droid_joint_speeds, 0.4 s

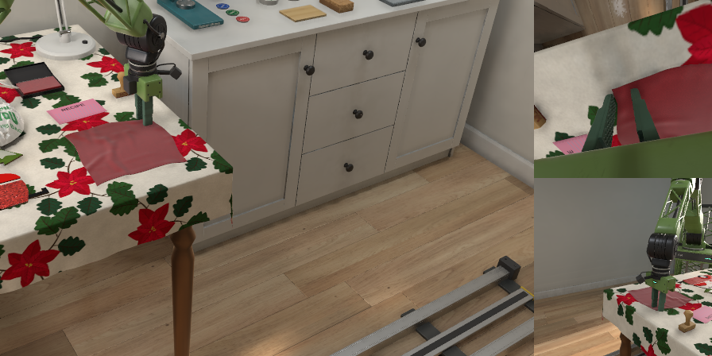R joints -5 58 76 0 46 31, 1026 82 760, 0 0 -100, -43 -90 0, 26. Torso joints 580. Camera -146 -849 1645, 74 36 -57, 49 -87 8

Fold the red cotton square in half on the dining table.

[0.00, 0.00, 0.01, 0.02, -0.02, -0.01, 1.00, 0.000]
